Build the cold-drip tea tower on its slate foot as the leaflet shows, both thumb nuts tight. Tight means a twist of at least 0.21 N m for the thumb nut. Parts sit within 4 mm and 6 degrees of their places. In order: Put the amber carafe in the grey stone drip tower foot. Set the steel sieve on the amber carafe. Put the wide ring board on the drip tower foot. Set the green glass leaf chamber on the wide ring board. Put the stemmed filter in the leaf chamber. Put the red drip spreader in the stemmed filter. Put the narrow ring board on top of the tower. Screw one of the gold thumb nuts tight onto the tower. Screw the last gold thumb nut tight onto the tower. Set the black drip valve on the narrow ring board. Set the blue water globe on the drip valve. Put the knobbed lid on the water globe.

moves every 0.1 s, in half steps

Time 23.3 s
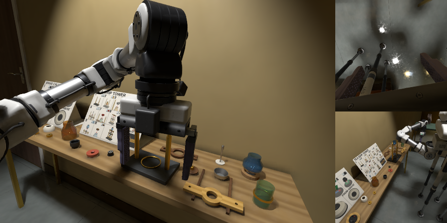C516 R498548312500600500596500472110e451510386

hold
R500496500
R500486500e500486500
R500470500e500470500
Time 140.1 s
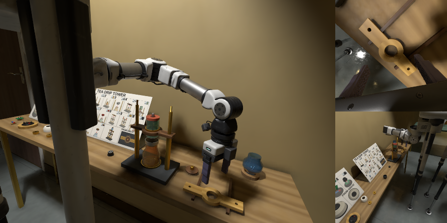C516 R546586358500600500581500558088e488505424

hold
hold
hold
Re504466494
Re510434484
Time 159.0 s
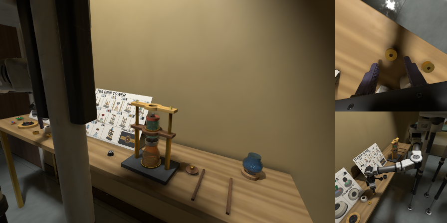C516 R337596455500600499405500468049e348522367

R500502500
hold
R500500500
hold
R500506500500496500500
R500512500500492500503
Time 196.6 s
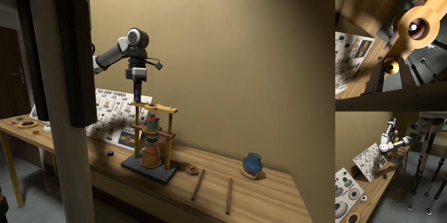C516 R472537407500600500531500405028e396520430

R500500500500534500500
hold
hold
R500500500500500500515
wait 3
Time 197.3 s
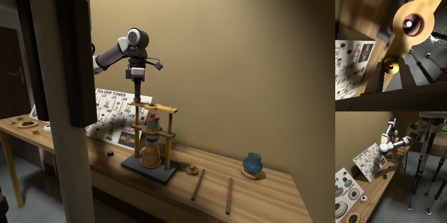C516 R472537407500600500523500403028e396520430

hold
hold
hold
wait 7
R500500500500486500500
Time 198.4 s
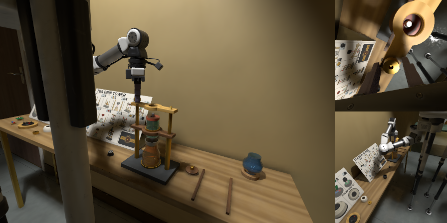C516 R472537407500600500524500403043e396520430

R500500500500462500500
R500500500500442500500
R500500500500436500500
R500500500500434500500
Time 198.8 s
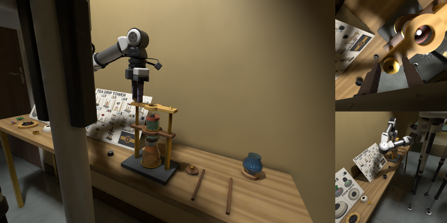C516 R472537407500600500560500420043e393516429

R500500500500434500500
R500500500500436500500
R500500500500436500500
R500500500500436500500
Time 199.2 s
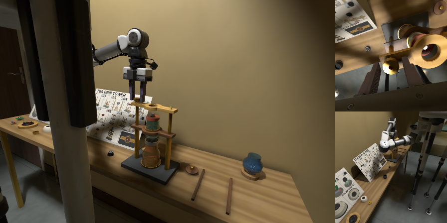C516 R472537407500600500590500455043e390510428

R500500500500436500500
R500498500500436498500
R500500500500434498500
R500500500500434500500
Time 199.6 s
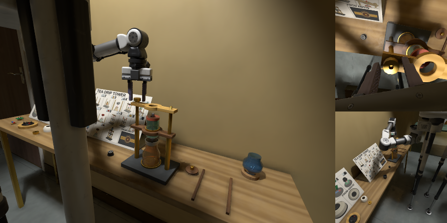C516 R472537407500600500600500501043e388504426

R500500500500436500500
R500498500500436500500
R500500500500436500500
R500500500500436500500
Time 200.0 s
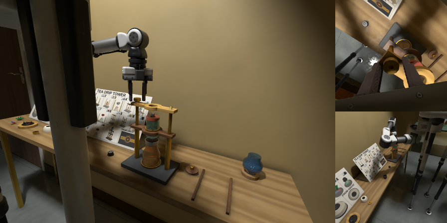C516 R472537407500600500589500545043e386498424

R500500500500436500500
R500500500500436500500
R500500500500434500500
R500500500500434498500
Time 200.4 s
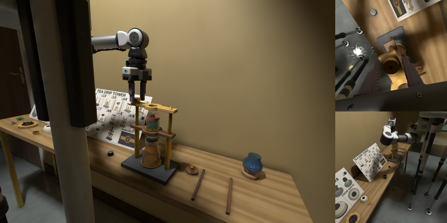C516 R472537407499600500559500581043e384491422

R500500500500436498500
R500500500500436500500
R500500500500436500500
R500500500500436500500
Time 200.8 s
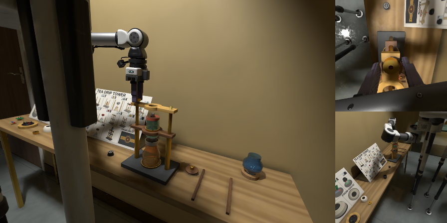C516 R472537407500600500517500599043e383484419

R500500500500436500500
R500500500500434500500
R500500500500448500500
R500498500500474500500
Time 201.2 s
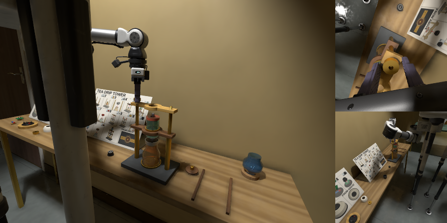C516 R472537407499600500477500597043e382477415

hold
R500500500
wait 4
R500500500500500500493
hold
hold
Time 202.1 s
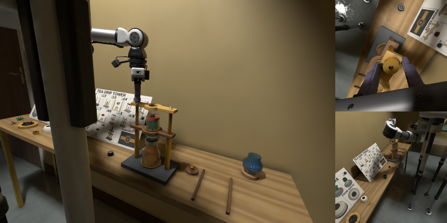C516 R472537407500600500477500597043e382477415

R500500500500500500504
R500500500500500500504
R500500500500500500504
R500500500500500500504
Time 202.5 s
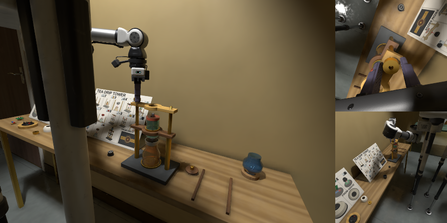C516 R472537407500600500477500597030e382477415

R500500500500500500493
hold
hold
hold
hold
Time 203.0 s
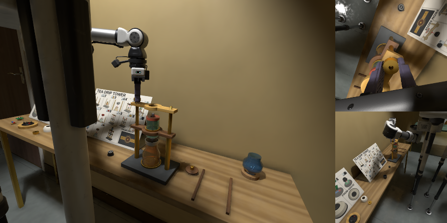C516 R472537407500600500477500597028e382477415

hold
R500500500500500500493
R500500500500500500504
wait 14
R500500500500518500500
R500500500500550500500
R500500500500574500500
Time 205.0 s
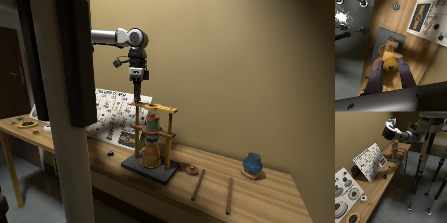C516 R472537407500600500499500600028e382479416

R500500500500582500500
R500500500500584500500
R500500500500584500500
R500500500500584500500
